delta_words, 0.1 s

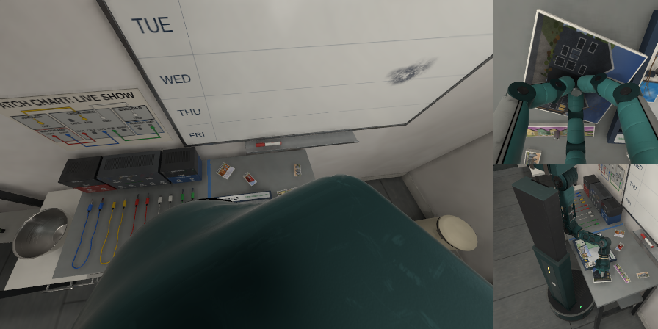R 236 804 125, 0 100 0, -95 0 31, 5, tips 0 -10 151, 10 6 152, -9 5 152. Base. Head -39 63. Camera 1686, 0 89 46, 100 0 0

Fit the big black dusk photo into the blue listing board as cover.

R left 39 up 24 away 2 tipnear 1 cw 11 tipleft 1 open 33t500529479i464479466m536479464 B500500500
